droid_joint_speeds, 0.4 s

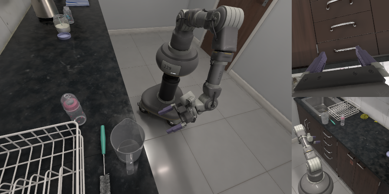R joints -36 64 -5 91 -87 59 152, 613 134 191, 64 -64 -42, 71 70 0, 94. Torso joints 36. Camera 977 167 759, -61 -25 -76, -45 89 8

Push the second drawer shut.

done
